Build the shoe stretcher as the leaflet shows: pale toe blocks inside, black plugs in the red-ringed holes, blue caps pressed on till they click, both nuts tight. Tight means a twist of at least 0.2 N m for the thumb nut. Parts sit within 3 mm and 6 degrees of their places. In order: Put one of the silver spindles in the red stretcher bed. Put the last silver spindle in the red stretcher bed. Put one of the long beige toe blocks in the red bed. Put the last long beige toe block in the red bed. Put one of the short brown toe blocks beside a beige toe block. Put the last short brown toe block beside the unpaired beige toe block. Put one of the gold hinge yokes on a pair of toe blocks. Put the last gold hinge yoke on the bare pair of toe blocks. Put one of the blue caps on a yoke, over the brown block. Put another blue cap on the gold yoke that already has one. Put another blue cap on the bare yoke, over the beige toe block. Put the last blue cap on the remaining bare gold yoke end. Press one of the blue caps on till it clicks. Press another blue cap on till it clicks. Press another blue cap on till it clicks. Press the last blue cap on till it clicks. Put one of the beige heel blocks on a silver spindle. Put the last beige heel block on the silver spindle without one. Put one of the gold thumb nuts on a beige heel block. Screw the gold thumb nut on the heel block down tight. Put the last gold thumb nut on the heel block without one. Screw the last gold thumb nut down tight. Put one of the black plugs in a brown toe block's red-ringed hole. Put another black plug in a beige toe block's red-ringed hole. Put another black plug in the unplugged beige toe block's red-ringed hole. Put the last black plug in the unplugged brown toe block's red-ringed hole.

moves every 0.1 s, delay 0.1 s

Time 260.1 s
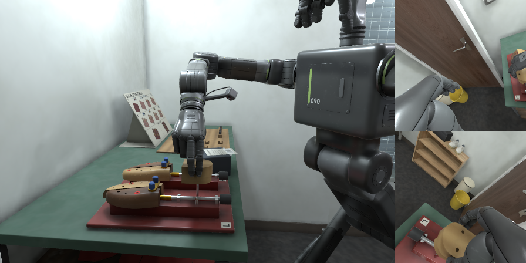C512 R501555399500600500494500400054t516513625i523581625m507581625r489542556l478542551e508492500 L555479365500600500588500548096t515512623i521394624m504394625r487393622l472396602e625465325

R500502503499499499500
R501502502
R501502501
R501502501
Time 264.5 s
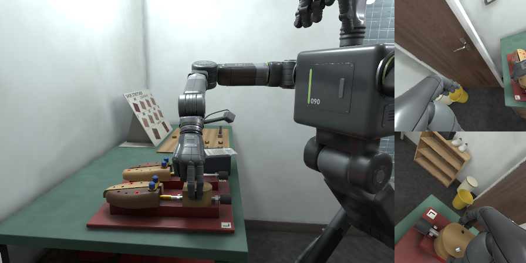C512 R501570400501600499495499400053t515512625i524581625m506581626r490543556l478542551e507501499 L555479365500600500588500548096t515512623i521394624m504394625r487393622l472396602e625466325

Rt501522497i499489499m499489498
Rt500510499i500495500m500495499
R500500501t500499500i500501500m500501500
Ri500501500
Rt500499500i500502500m500502500
Rt500498500i500502500m500502500
Rt500496500i500504500m500504500
R501499501t499493500i500507500m500507500r500498503l501498502
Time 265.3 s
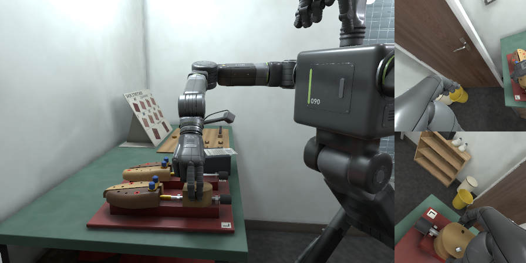C512 R501571400501600499495499400059t516510625i524584626m506583626r490543556l478542551e507501499 L555479365500600500588500548096t515512623i521394624m504394625r487393622l472396602e625466325

Rt499495500i500505500r500499503l500499503
Rr500498507l501498506
Rr500500504
R501487501r500500504l500500503
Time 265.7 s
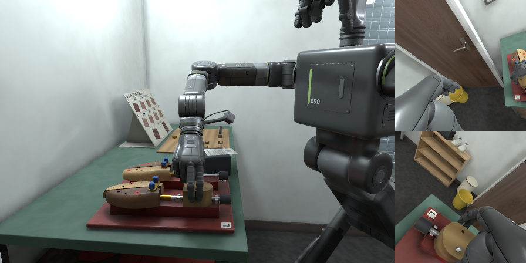C512 R501571400501600499495499400071t516504625i524590626m506590626r490541560l478540555e507501499 L555479365500600500588500548096t515512623i521394624m504394625r487393622l472396602e625466325

R500470502r500500502l500500502
R500459513499498500500r500500502l500500502
R500460529500495500500e502481531
R499473546500491500500r500499501
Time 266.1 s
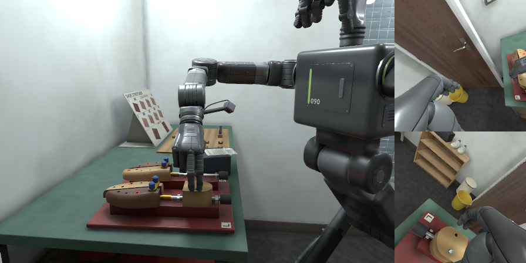C512 R501562401501600499496499400071t515504625i524590626m506590626r490541564l478539558e507497502 L555479365500600500588500548096t515512623i521394624m504394625r487393622l472396602e625466325

R498487556500489500500r500499501
R498498562500488500500
R498502563500488500500e514509553
R498503563500488500500e517508550
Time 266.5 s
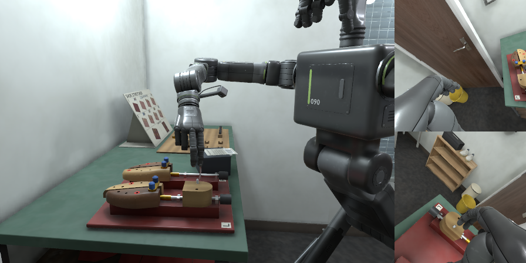C512 R500555421501600499510499400071t515504625i524590626m506590626r490540566l478539559e510497521 L555479365500600500588500548096t515512623i521394624m504394625r487393622l472396602e625466325

R498503563501488499500e519508546
R499503564501488499500e522508545
R499502563501488500500e523507541
R499504564500488500500e525506539
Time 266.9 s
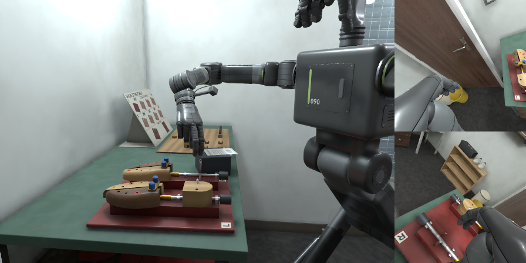C512 R498556445501600499525499403071t515504625i524590626m506590626r490540566l478539559e517499540 L555479365500600500588500548096t515512623i521394624m504394625r487393622l472396602e625466325

R498503562500488500500e526504536
R498503563501488500500e525502531
R498503563501488500500
R498503562501488499500
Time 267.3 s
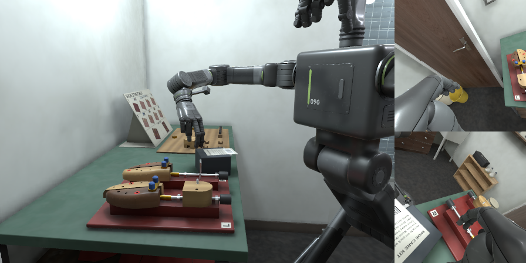C512 R498557470500600499540499409071t515504625i524590626m506590626r490540566l478539559e527501555 L555479365500600500588500548096t515512623i521394624m504394625r487393622l472396602e625466325

R498503563501488499500
R498503563501488500500
R498503563501488500500
R498503563500488500500
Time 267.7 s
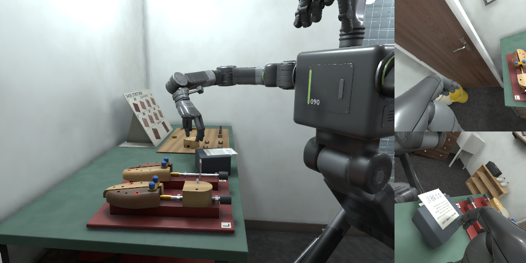C512 R497558494500600499554499416071t515504625i524590626m506590626r490540566l478539559e536502564 L555479365500600500588500548096t515512623i521394624m504394625r487393622l472396602e625466325

R497503562500488500500
R498503562501488500500
R498503562501488500500
R498503562501488500500
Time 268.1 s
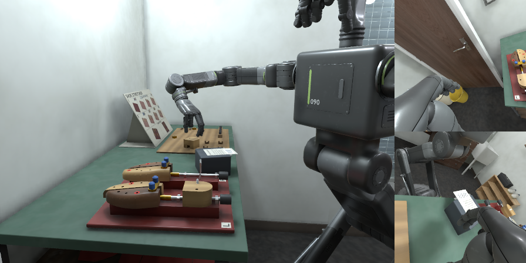C512 R495560519500600499567499426071t515504625i524590626m506590626r490540566l478539559e543502569 L556479366500600500588500548096t515512623i521394624m504394625r487393622l472396602e625466325

R497504562501488500500
R497508561501488500500
R498514558501489500500
R499520545501491500500
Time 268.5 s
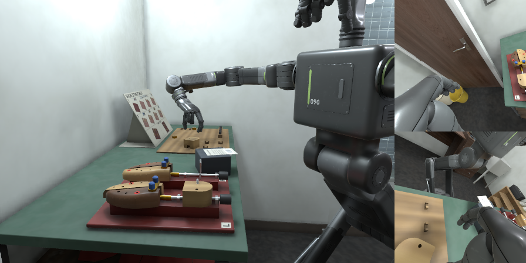C512 R494561544500600498578499438071t515504625i524590626m506590626r490540566l478539559e546502571 L556479366500600500588500548096t515512623i521394624m504394625r487393622l472396602e625466325

R499524529502494500500e493502496
R500519514e493499497
R500509505e496499498
hold
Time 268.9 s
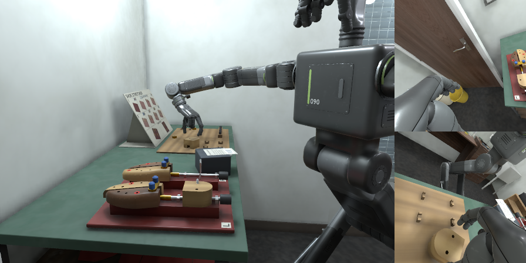C512 R494570557500600499584500445071t515504625i524590626m506590626r490540566l478539559e544503569 L555479366500600500588500548096t515512623i521394624m504394625r487393622l472396602e625466325

hold
R500499499500500500500
hold
hold
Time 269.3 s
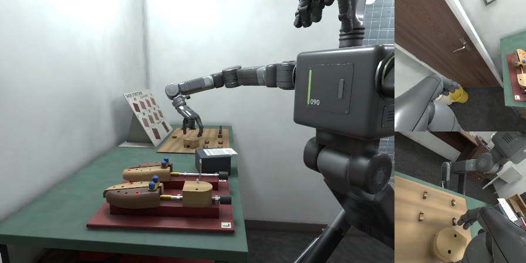C512 R494570557500600499584500445071t515504625i524590626m506590626r490540566l478539559e544503569 L556479366500600500588500548096t515512623i521394624m504394625r487393622l472396602e625466325

hold
hold
R501499498
R500499497
hold
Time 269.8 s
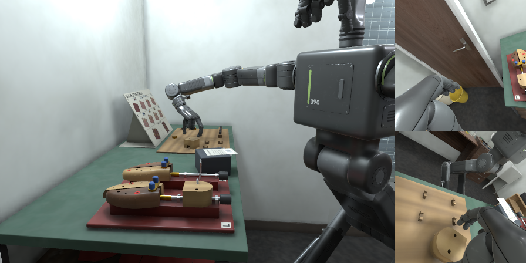C512 R494571557500600499584500445071t515504625i524590626m506590626r490540566l478539559e544503569 L556479366500600500588500548096t515512623i521394624m504394625r487393622l472396602e625466325

hold
hold
R502509499
R503519498
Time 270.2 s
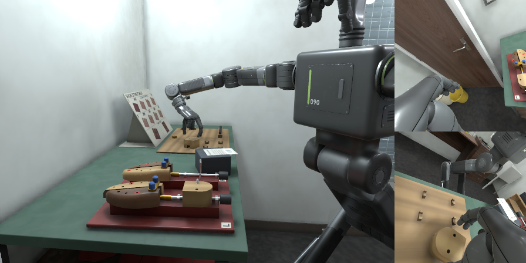C512 R494571557500600499584500445071t515504625i524590626m506590626r490540566l478539559e543503569 L556479366500600500588500548096t515512623i521394624m504394625r487393622l472396602e625466325

R502523498
R501518498
R500510499
hold
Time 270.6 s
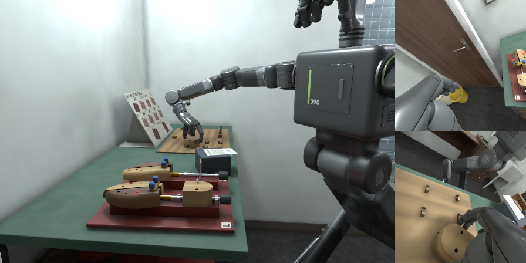C512 R494579557500600499584500445071t515504625i524590626m506590626r490540566l478539559e542505568 L555479366500600500588500548096t515512623i521394624m504394625r487393622l472396602e625466325

hold
hold
Rt500504500i500496500m500495500
hold
Rt500504500i500496500m500495500
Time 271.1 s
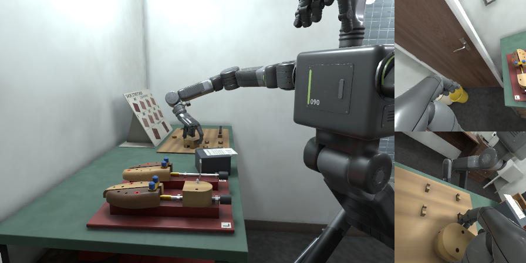C512 R494579556500600499584500445067t515505625i524588626m506588626r490540566l478539559e542505568 L556479366500600500588500548096t515512623i521394624m504394625r487393622l472396602e625466325

Rt499504500i500496500m500495500
Rt499504500i500496500m500495500
Rt500504500i500495500m500495500
Rt500504500i500495500m500498500
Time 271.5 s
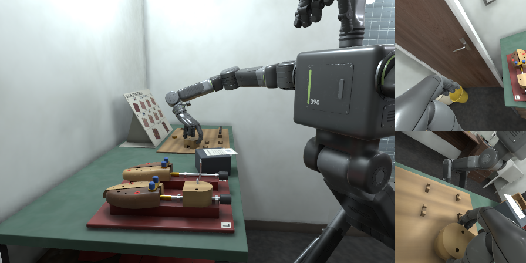C512 R494579556500600499584500445057t515510625i524582626m506582626r490540566l478539559e542505568 L556479366500600500588500548096t515512623i521394624m504394625r487393622l472396602e625466325

Rt500499500i500495500m500500499
Rt500507500i499497500m500496499
R500498499t501517498i499493499m500491498r500500497l501500498
R500496499t502525497i499490499m500488498
R500492499r500500497l501501497
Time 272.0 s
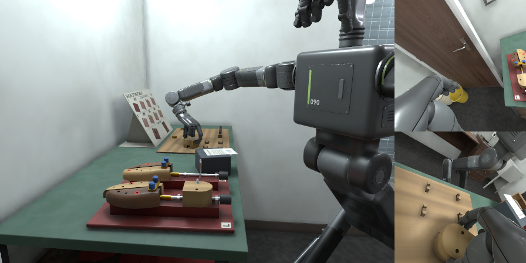C512 R494579557500600499584500445055t515510625i524580626m506580625r490540565l478539559e542505568 L555479366500600500588500548096t515512623i521394624m504394625r487393622l472396602e625466325

R501483499t502525496i499487498m500487497r500500497
R501472499l501500498
R501459498r500500497l500500498
R500448496500501499500
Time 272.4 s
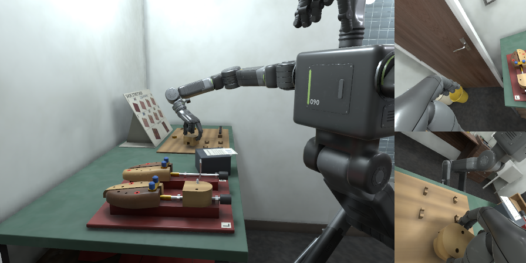C512 R494574556500600499584500445053t515511625i524580625m507580625r490540561l479540556e543504569 L555479366500600500588500548096t515512623i521394624m504394625r487393622l472396602e625466325

R501447486500504499500r500501497l500500498
R502455471501507500500
R503468456501510500500t501525496r500501498l500501498
R503482447500513500500
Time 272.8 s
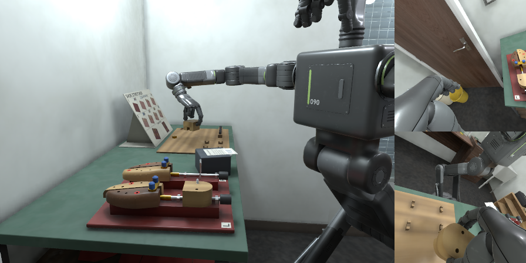C512 R495555551500600500581500441053t515511625i524580625m507580625r490541558l479540553e547501571 L556479366500600500588500548096t515512623i521394624m504394625r487393622l472396602e625466325

R504492443500515499500
R504498441500515499500r500501499l500501499
R504500439499515500500
R504500439499515500500
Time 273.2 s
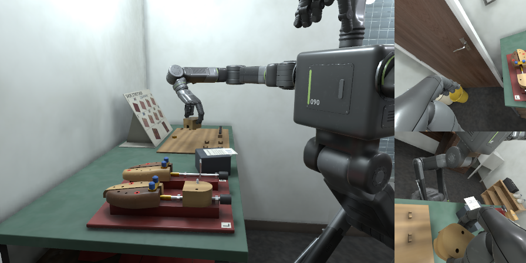C512 R496550530500600501569500427053t515511625i524580625m507580625r490541557l478541552e547501571 L556479366500600500588500548096t515512623i521394624m504394625r487393622l472396602e625466325

R505500440499516500500i499488498r499501499l500500499
R504500440499516500500e488497494
R504500440499515500500
R504500440500515500500
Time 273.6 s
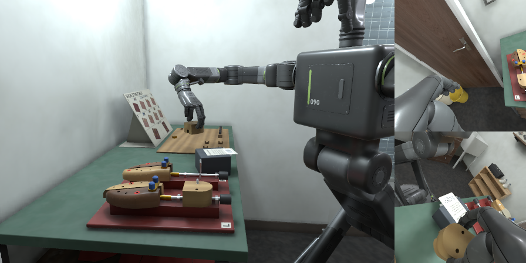C512 R498550507501600500552500415053t515511625i524580625m507580625r490543556l478542551e544501569 L556479366500600500588500548096t515512623i521394624m504394625r487393622l472396602e625466325

R504501440500515500500
R504501440499515501500
R504500440499515501500
R504500440499515501500e476496478
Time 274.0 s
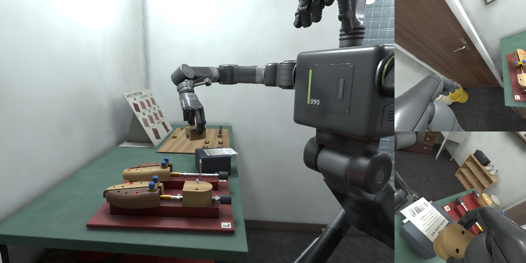C512 R500551483501600501534500406053t515511625i524580625m507580625r489543556l478542551e536501564 L555479365500600500588500548096t515512623i521394624m504394625r487393622l472396602e625466325

R504500440499515500500e474494474
R504500441499515500500e473493470
R504501441500515501500
R504503442500515501500
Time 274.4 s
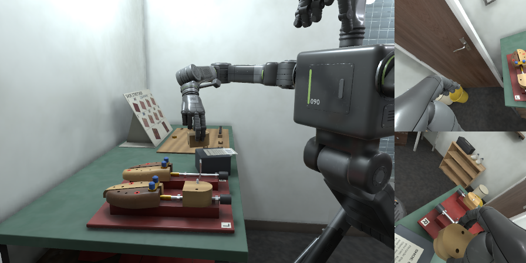C512 R501551460501600500514500401053t515511625i524580625m507580625r489543556l478542551e526499554 L555479365500600500588500548096t515512623i521394624m504394625r487393622l472396602e625466325

R504506448499513501500
R503511462499510500500
R502511478499506500500
R500506491
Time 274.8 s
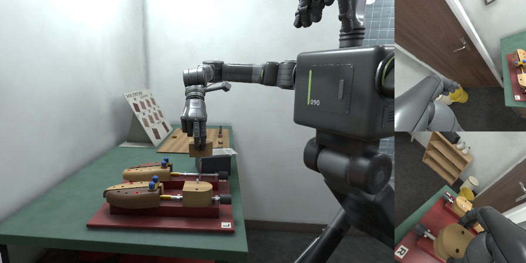C512 R503553441501600500497501400053t515511625i524580625m507580625r489543556l478542551e517497540 L555479365500600500588500548096t515512623i521394624m504394625r487393622l472396602e624466325

R500501498500501501500
hold
hold
R500500500499500501500
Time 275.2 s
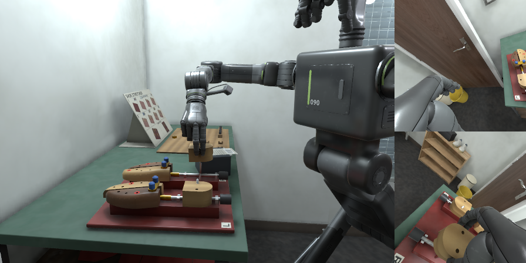C512 R503555438501600500494500400053t515511625i524580625m507580625r489543556l478542551e516498538 L555479365500600500588500548096t515512623i521394624m504394625r487393622l472396602e624466325

R501501501499500502500
R501502501499501503500
R501503501
R501504501t503525496m499487497
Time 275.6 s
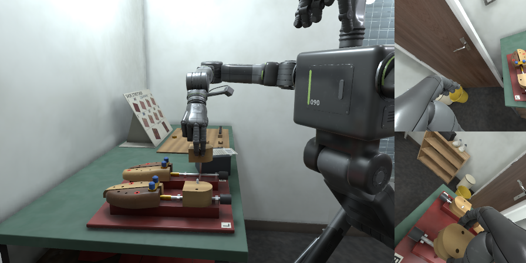C512 R503555438499600499494499400053t515511625i524580625m507580625r489543556l478542551e516498539 L555479365500600500588500548096t515512623i521394624m504394625r487393622l472396602e625466325

R501504501
R501504500
R500504500
R501504500
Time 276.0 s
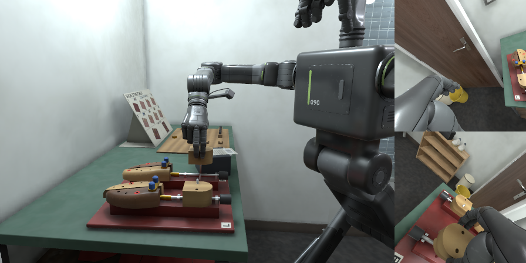C512 R503557438498600499493499400053t516511625i524580625m506579625r489543556l478542551e516499539 L555479365500600500588500548096t515512623i521394624m504394625r487393622l472396602e625466325

R501504500
R501503500
R500502500
hold
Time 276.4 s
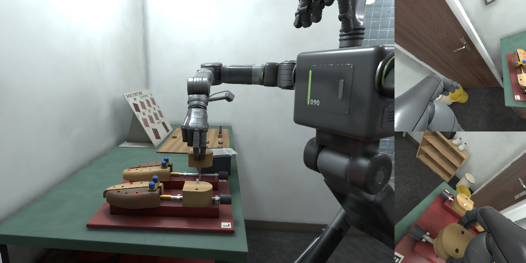C512 R503559438498600499493499400053t516511625i524580625m506579625r489543556l478542551e516500539 L555479365500600500588500548096t515512623i521394624m504394625r487393622l472396602e625466325

R501500499t501525496i499489499
Re499496497
R502500500
R502500501
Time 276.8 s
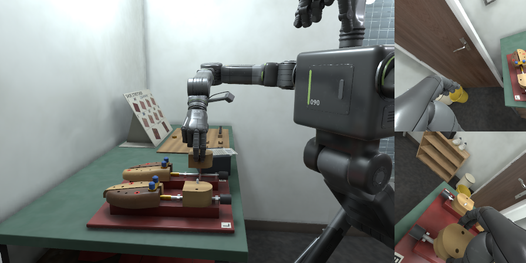C512 R503560438498600499494499400053t515511625i524580625m506579625r489543556l478542551e516499538 L555479365500600500588500548096t515512623i521394624m504394625r487393622l472396602e625466325

R502500502500500500500
R501500502
R500500502
R499499501
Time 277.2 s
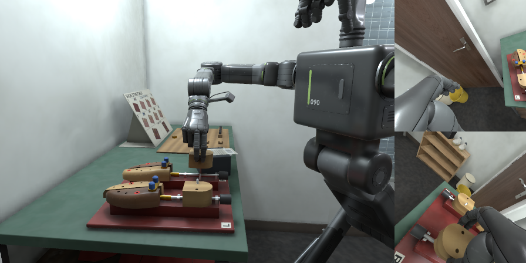C512 R503560438498600500494499400053t515511625i524580625m506580625r489543556l478542551e516499539 L555479365500600500588500548096t515512623i521394624m504394625r487393622l472396602e625466325

R498499501
R499499500
R500500499
R502501499
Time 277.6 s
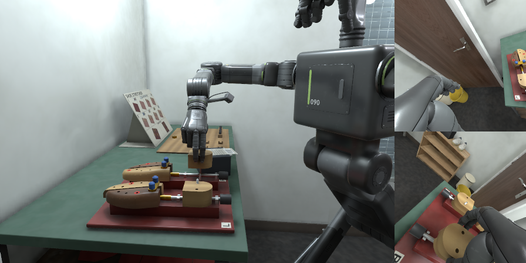C512 R503560439498600499494499400053t515511625i524580625m506579625r489543556l478542551e516499539 L555479365500600500588500548096t515512623i521394624m504394625r487393622l472396602e625466325

R502503500
R501504500
R500505500
R500505500
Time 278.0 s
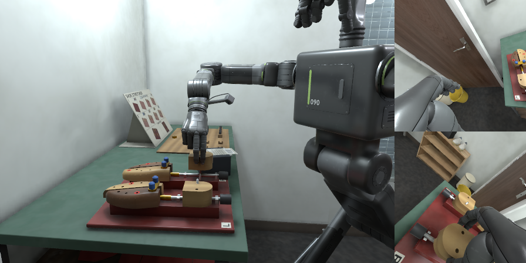C512 R503562438498600499494499400053t515511625i524580625m506579625r489543556l478542551e516500538 L555479365500600500588500548096t515512623i521394624m504394625r487393622l472396602e625466325

R501505501t500525496
R501505501
R501504501
R500503500
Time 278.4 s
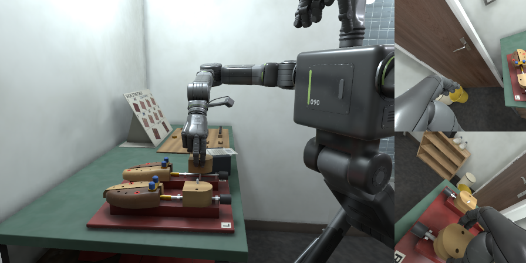C512 R503564438498600499494499400053t515511625i524580625m506580625r489543556l478542551e516501538 L555479365500600500588500548096t515512623i521394624m504394625r487393622l472396602e625466325

R500502500
R500502500
R501503500
R501505500
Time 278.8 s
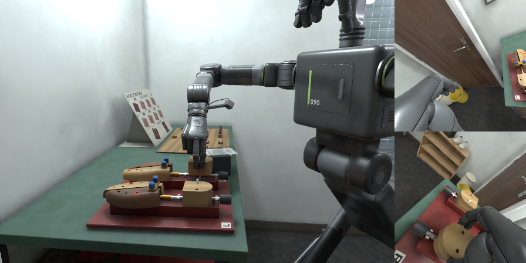C512 R503566438498600499494499400053t515511625i524580625m506580625r489543556l478542551e516502538 L555479365500600500588500548096t515512623i521394624m504394625r487393622l472396602e625466325

R501505501
R500505501
R500505500
R501505500
